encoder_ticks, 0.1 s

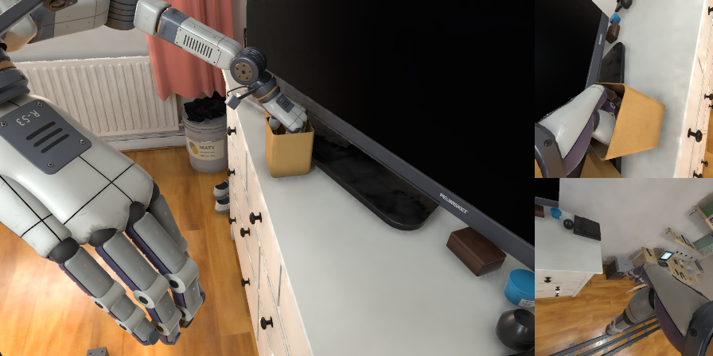R joints 92 24 -60 91 -122 103 -125, 610 -82 387, 0 0 -100, 100 0 0, 96, tips 15 -12 123, 21 106 124, 4 106 125, -13 107 122, -28 104 102. L joints 34 85 -55 81 88 -31 -17, 509 617 55, 3 19 -98, -99 15 0, 37, tips 16 -11 125, 15 -79 125, 6 -45 62, -10 -43 56, -22 -42 51. Torso joints 855. Camera 783 -237 634, -29 74 -60, 93 38 3
3098,2319,1364,3086,661,3217,630,96,15,-12,123,21,106,124,4,106,125,-13,107,122,-28,104,102,2440,3013,1424,2966,3054,1697,1850,37,16,-11,125,15,-79,125,6,-45,62,-10,-43,56,-22,-42,51,855

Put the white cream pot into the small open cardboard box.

3098,2319,1364,3087,661,3217,630,96,15,-12,123,21,106,124,4,106,125,-13,107,122,-28,104,102,2433,3006,1420,2959,3053,1709,1847,21,16,-31,122,17,-60,123,6,-45,63,-10,-43,56,-21,-41,51,855
